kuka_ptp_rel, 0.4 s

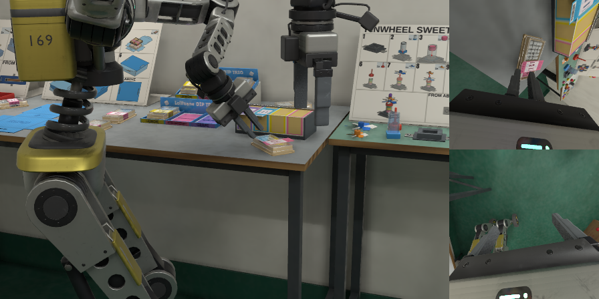R joints -15 118 9 106 114 -76 19, 378 -411 223, 0 0 -100, 0 -100 0, 110. L joints 85 21 -118 127 -143 94 42, 381 93 58, 61 17 -78, 74 23 63, 16. Torso joints 407. Base. Camera 127 -1309 435, 12 95 -29, 99 -13 -2

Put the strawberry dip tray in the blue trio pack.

R: PTP_REL {A1 -0.05, A2 -0.02, A3 0.01, A4 -0.07, A5 0.01, A6 0.00, A7 -0.07}
L: PTP_REL {A1 3.12, A2 8.96, A3 10.08, A4 -13.89, A5 29.75, A6 -16.59, A7 -27.38}
L: GRIP(16.0)
